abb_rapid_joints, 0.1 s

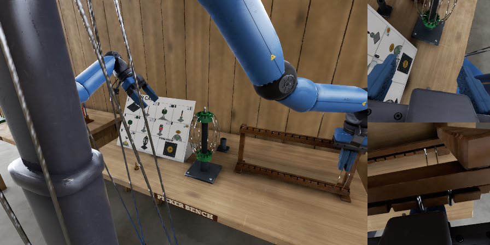R joints 54 29 54 0 -82 -51, 382 -634 901, 0 0 -100, -6 -100 0, 6. L joints 4 -14 124 44 -104 -75, 354 83 1057, 6 -67 -74, -100 -9 0, 94. Torso joints 841. Base. Camera -331 -381 1309, 84 38 -40, 40 -92 -3
T_ROB_R: MoveAbsJ [54.2,28.6,53.6,0.1,-82.1,-50.8], vmax, fine, tool0;
T_ROB_R: g_MoveTo 5.6;
T_ROB_L: MoveAbsJ [3.6,-13.7,124.5,43.8,-104.3,-74.6], vmax, fine, tool0;
T_ROB_L: g_MoveTo 94.0;
Set_torso [841.2];
Set_base [0.0,0.0,0.0];

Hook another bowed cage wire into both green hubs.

T_ROB_R: MoveAbsJ [54.2,28.3,55.8,0.1,-84.1,-50.7], vmax, fine, tool0;
T_ROB_R: g_MoveTo 0.2;
